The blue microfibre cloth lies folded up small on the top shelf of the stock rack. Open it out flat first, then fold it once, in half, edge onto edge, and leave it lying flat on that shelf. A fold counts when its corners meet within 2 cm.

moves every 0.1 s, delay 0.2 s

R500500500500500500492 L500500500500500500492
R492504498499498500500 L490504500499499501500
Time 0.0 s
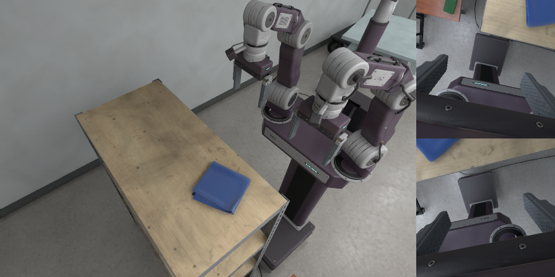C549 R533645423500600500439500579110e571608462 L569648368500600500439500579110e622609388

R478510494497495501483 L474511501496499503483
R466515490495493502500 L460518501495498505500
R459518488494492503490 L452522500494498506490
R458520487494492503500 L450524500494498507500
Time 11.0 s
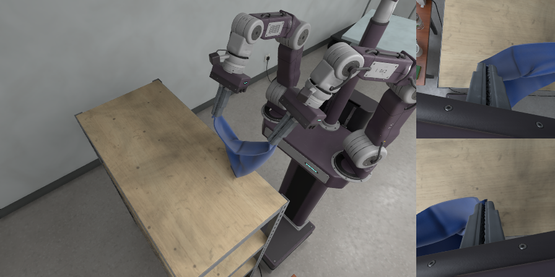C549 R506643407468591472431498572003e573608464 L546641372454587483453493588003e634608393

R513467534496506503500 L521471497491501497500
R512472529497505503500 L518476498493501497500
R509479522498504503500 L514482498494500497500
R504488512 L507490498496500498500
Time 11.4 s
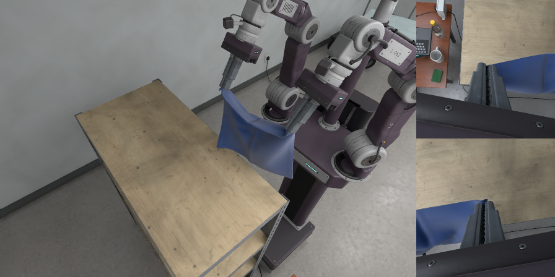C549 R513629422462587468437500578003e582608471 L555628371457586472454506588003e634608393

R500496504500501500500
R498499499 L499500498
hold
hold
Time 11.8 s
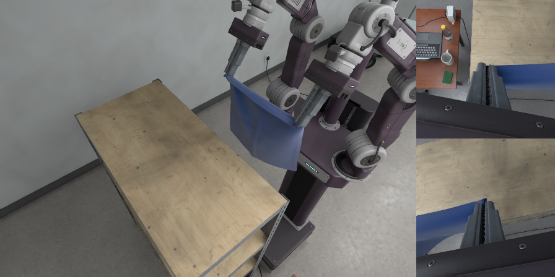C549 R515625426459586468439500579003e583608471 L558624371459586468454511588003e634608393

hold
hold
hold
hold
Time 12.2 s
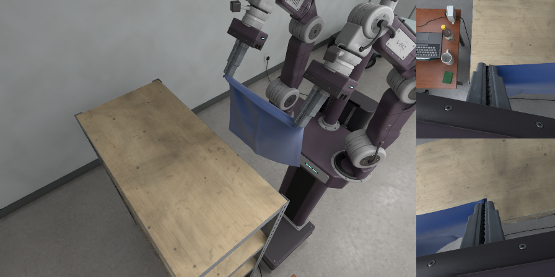C549 R514625426459586468439500579003e583608471 L558625370459586468454511588003e634608393

R498503499 L499503498
R493516494502500498500 L493515493501500498500
R486529489504501496500 L486529487503501495500
R479538484504501496500 L480539482503501495500
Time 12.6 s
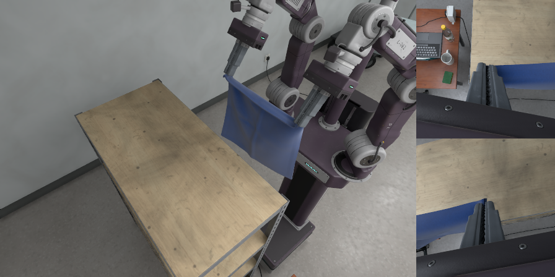C549 R514626426460586468439500579003e583608471 L558626370459586469454510588003e634608393

R475542480503500497500 L476543479502500496500
R472541478502500498500 L473541477501500498500
R471538478 L472539477501500499500
R471536477500500500500 L471537476500500499500
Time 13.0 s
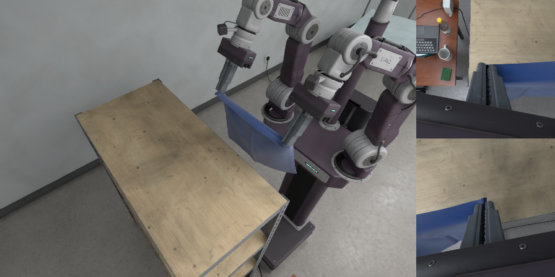C549 R505642419465590473439500579003e577608467 L549642363465590473455509589003e628608392

R470535476500500500500 L471535475
R469534475 L470534474500500500500
R468533475500501500500 L469534474500500500500
R468533475 L468534473
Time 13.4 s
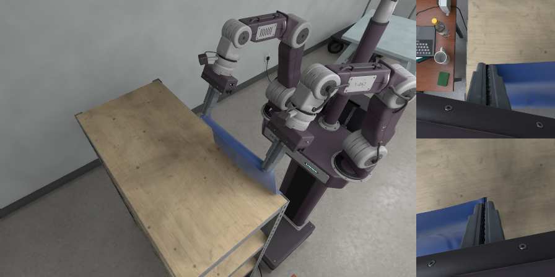C549 R493658409467591474439500579003e566609460 L536658353467591474455509589003e617610388

R468534475 L468534474
R469534475 L470534474
R469534476 L470534475
R469534476 L471535475
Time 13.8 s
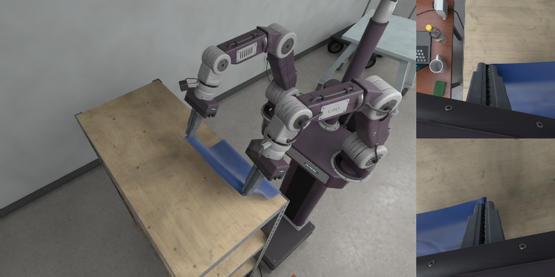C549 R479673399467591475439500579003e552614451 L522673342467591475455508589003e603616381

R469534476499500502500 L470535475498500502500
R469534476 L470535475497501503500
R470533476498500502500 L470534475497501503500
R471532477498500503500 L471533475497500503500
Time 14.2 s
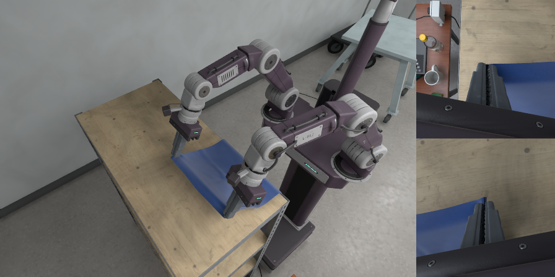C549 R465688388467591475439500579003e539624441 L509688332466590474455509589003e590626374

R472530478 L473531477497500503500
R476525482 L478526481497500503500
R482519486499501502519 L484520485497500502519
R491510493 L492510492
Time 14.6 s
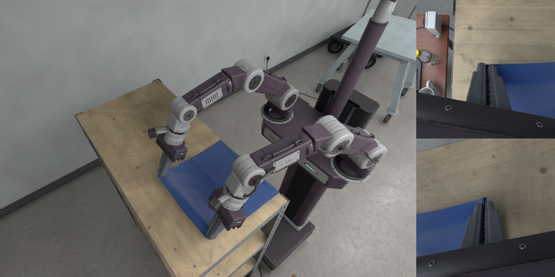C549 R453702379466590473439500579003e528639433 L497702322463589472455510589003e579640368

hold
R502498501499500501500 L502498501
hold
hold
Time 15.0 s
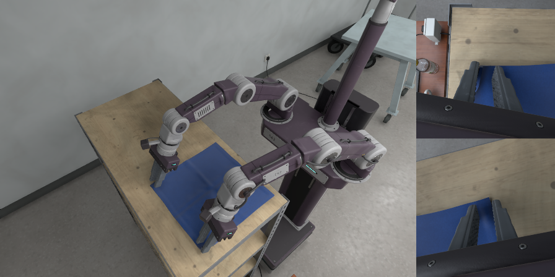C549 R449706376465590473439500579022e526643432 L493706319462588470455511589022e577644367

hold
hold
R501499500
L502499501
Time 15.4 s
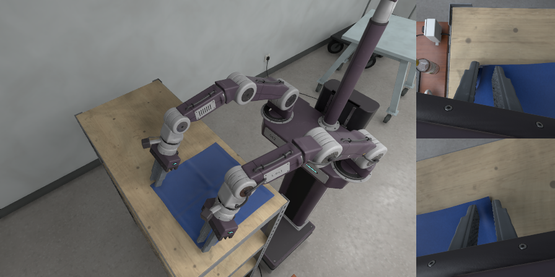C549 R449706376464589473439500579022e526643431 L493706319462588470455511589022e577644367

R502498501500500501508 L502498501500500501508
R505489503 L505490504
R510477506500499500504 L509478507501500500509
R521474514503493500500 L519474515500506497500
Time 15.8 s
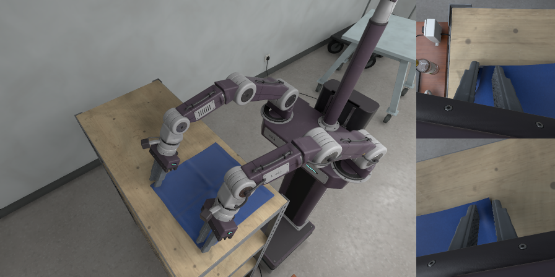C549 R449706376464589473439500579030e527642432 L493705319462587470455511589023e578643367

R532479524509484501500 L531478524498513492500
R538485529513478501500 L539485529498519488500
R538490529514474500500 L539490528498522486500
R536494527514473499500 L536495526499523486500
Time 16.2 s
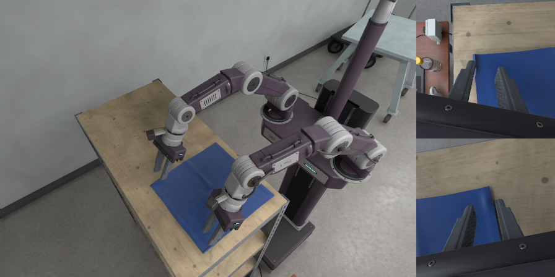C549 R458696383467591474428493569031e535629438 L502696326464589473467515593031e586630372

R534497525514472499500 L534497525499524486500
R534498525514472498500 L534498526500524486500
R536499527513472497503 L536499528501525487503
R538500529512471497500 L538500529501525488500
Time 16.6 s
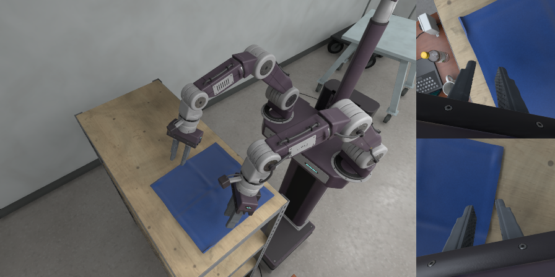C549 R473694393476595481407483533031e543621443 L517694337474595481503521598031e594623376

R539501530511471497500 L540501529501525488500
R540504530511471496500 L540504530502525489500
R539507530510471495500 L539507530504525489500
R537509528509472494500 L537509528504525490500
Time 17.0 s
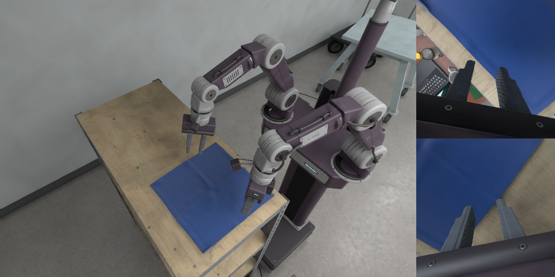C549 R489694405486598489402484490034e551615449 L532694349485598489541517590034e602616381

R535510526508473494500 L535510526504524491500
R531510523506476495500 L531509523504520492500
R525509519505481496500 L525508519504516494500
R516505512503488497500 L516506512503510496500
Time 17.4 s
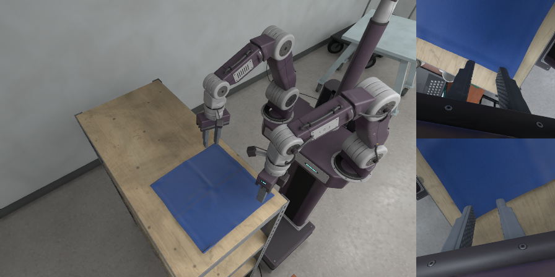C549 R504698416496600497413495451034e558612454 L547698360495600497571506570034e609613384

R508502505 L507502505
R502500501 L502500501501501499500
hold
hold
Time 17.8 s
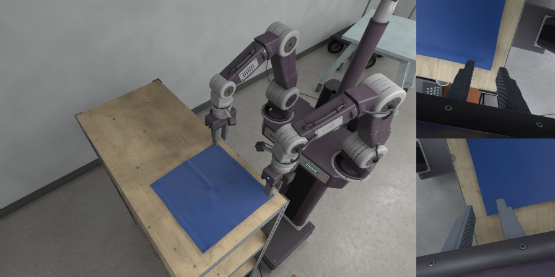C549 R509700420499600499421499439034e559611455 L553700364500600500579500561034e610612384

R498506502501499499500 L501507504500499500500
R496513504501498499500 L500514508499498500500
R496517504 L500517507499498500500
R497516502500499500500 L500515504
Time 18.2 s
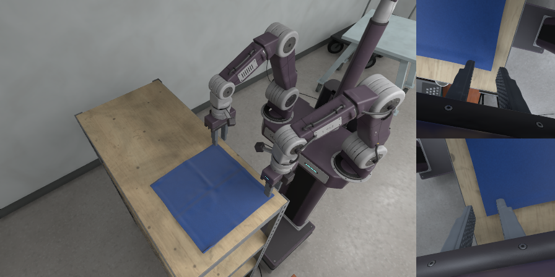C549 R508702421500600500422500438034e557612454 L553702365500600500579500562034e609613385

R499513501 L500513502
R501509500 L501510501
R502505500 L502505500
hold
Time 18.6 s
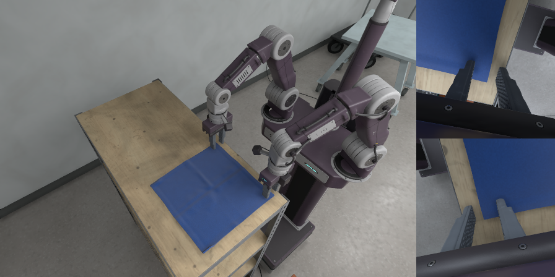C549 R507709421501600500422501437034e554613453 L552709366500600500578500563034e607614384

R502503500500500500466 L502503500501500499465
hold
hold
hold
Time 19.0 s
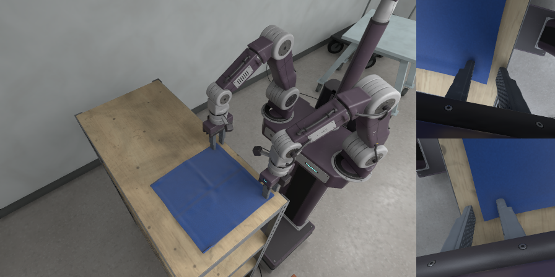C549 R507709421499600500422499437034e555613453 L552709366499600499578501563023e607613384

hold
hold
R501499500 L501500500
R500494499 L500494499
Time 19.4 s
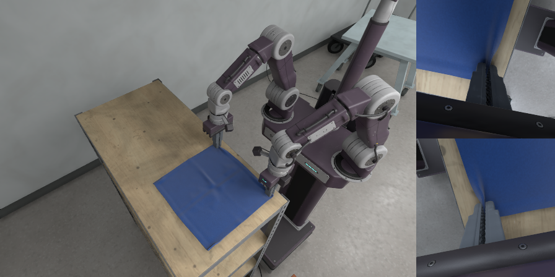C549 R507709421499600499422499437004e555613453 L552709366500600500578501563004e607614384

R496485496 L496485496500500500500
R491474491 L490474491
R491475491 L491475491
R495487495 L496487495
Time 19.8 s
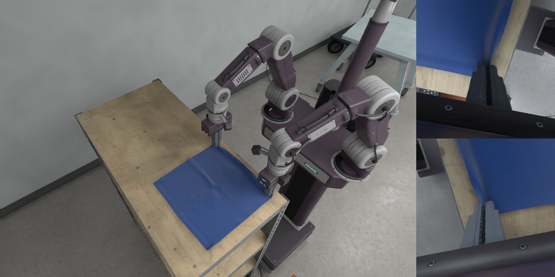C549 R505703419500600500422500437004e555613453 L550703364500600500578500563004e607614384

hold
R501499501
hold
hold
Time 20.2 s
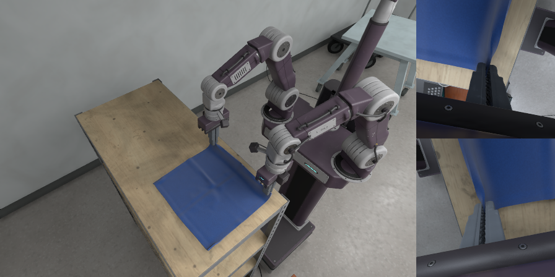C549 R503700418500600500422500437004e554613452 L548700363500600500578500563004e606614383

R498483498 L499482498
R494466494500500501500 L495466495500500501500
R489457489499500503500 L489457490500500503500
R483458484498500504500 L483458485498500504500
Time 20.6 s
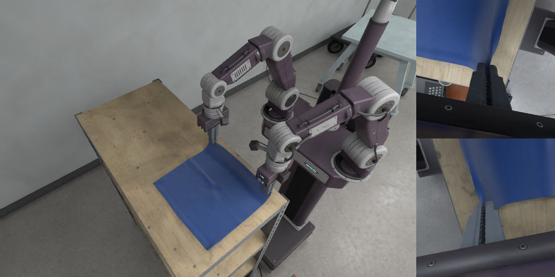C549 R502693417499600500422499437004e554613452 L547693362499600500578501563004e607614383

R473465477496500504500 L474465477496500504500
R465475471495500505500 L466475471495500505500
R460485467494500507500 L460486466494500506500
R458493464494500508500 L458494464493500508500
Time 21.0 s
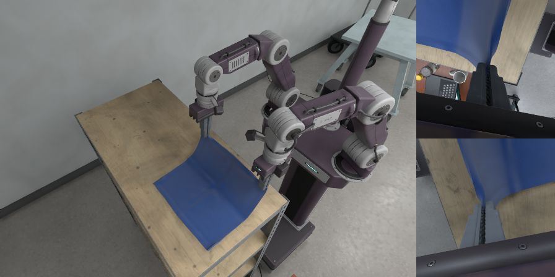C549 R491678408493600495423492437004e547617447 L537678353493600496577508563004e600618380

R459503464493500509500 L458503464492500509500
R461511466492500510500 L460511466491499510500
R464518469492500510500 L464519468492499510500
R466525471493500509500 L467525471493500509500
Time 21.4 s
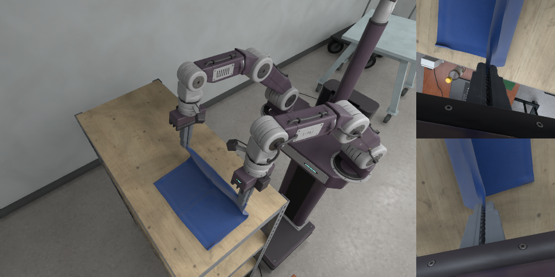C549 R473679394483598487424478438004e536627439 L519679339483598486576522562004e588628373

R471532475495500507500 L471532475495501507500
R476537479496500505500 L475537479496500505500
R483536485 L482535484
R490530491 L490529491
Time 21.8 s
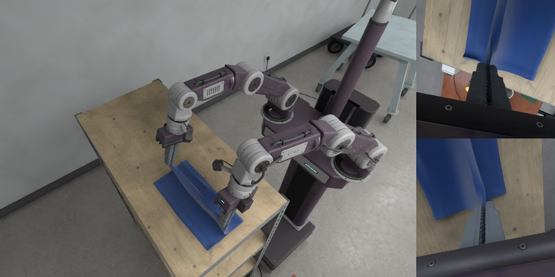C549 R461692383474595481427468440004e530637433 L506692328475595480573532560004e581637369

R496516496 L497517496
R501504500 L501505500
hold
R502499501
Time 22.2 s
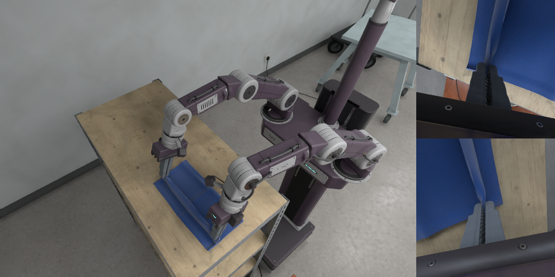C549 R457701381473594480427466440004e528640432 L503701326474594479573534560004e579640367

hold
hold
hold
hold
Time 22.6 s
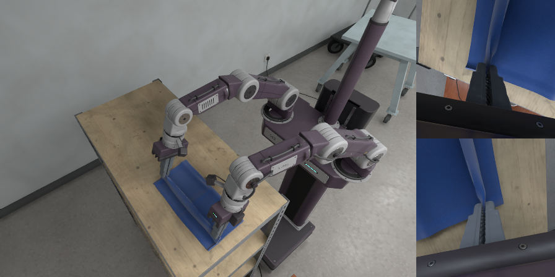C549 R457701381473594480427466440004e528640432 L503700326474594479573534560004e579640367

hold
L502498501
hold
hold
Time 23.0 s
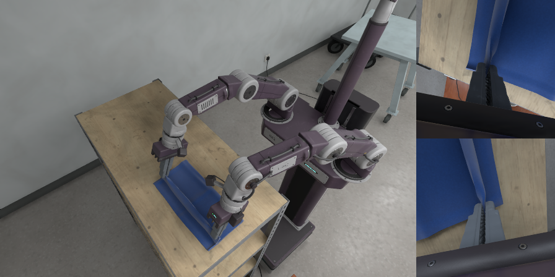C549 R457700381473594480427466440004e528640432 L503700326473594479573534560004e579640367

hold
R501504500 L500504499
R500508500 L499508499500500501500
R500509499 L499509499
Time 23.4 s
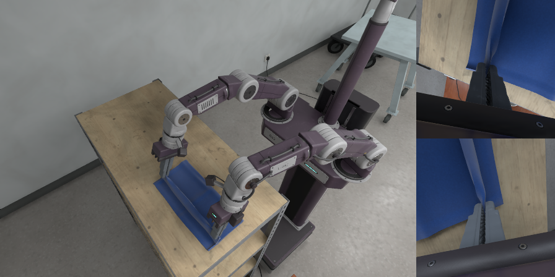C549 R457701381473594480427466440004e528640432 L503701326474594479573534560004e579641367

R500507499499500501516 L500508499500500501516
R501504500 L500505499
hold
hold
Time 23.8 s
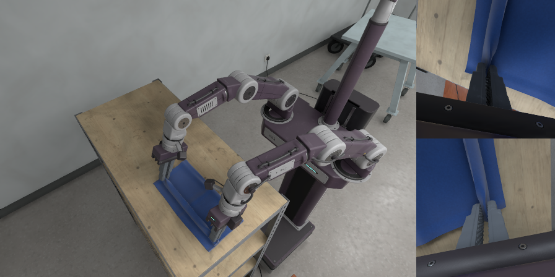C549 R457705380473594479427466441020e528641432 L502705325473594480573534560010e579642367

R502497501500500500509 L502497501499500501509
R502487501499500501500 L502487502498500502500
R503476502499500501506 L504475503498500502506
R508466506 L509465505
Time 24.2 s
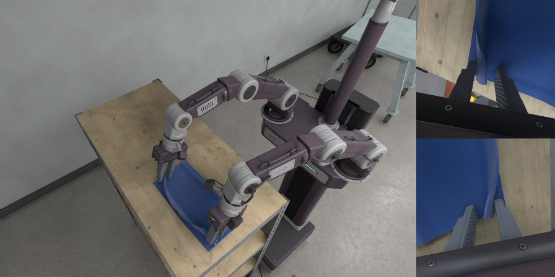C549 R457703380472594479427465441029e528640432 L502703325471593478572536559029e580640368

R513461511501500500503 L514461509500500500503
R519463517502500498500 L522463514502500498500
R525468522503500496500 L528468518503500497500
R529474527504500495500 L533474520504500495500
